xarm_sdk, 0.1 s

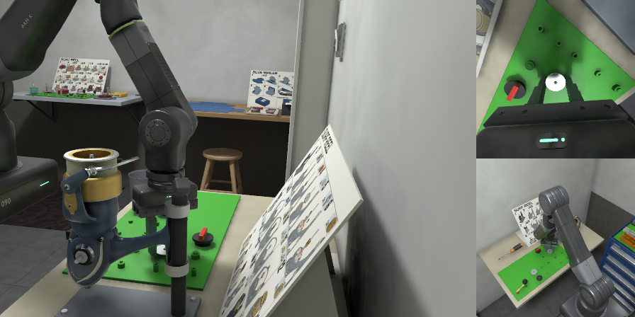R 523 -99 19, 0 -1 -100, -76 -65 0, 40. Base. Camera 747 -768 373, -13 96 -25, 99 15 5
arm.set_servo_cartesian([522.7, -99.2, 18.8, 179.8, -0.2, -49.3])
arm.set_gripper_position(308)
base.move(0.0, 0.0, 0.0)

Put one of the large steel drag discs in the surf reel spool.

arm.set_servo_cartesian([523.7, -99.5, 27.0, 179.9, -0.2, -49.3])
arm.set_gripper_position(263)
base.move(-0.1, 0.0, 0.0)
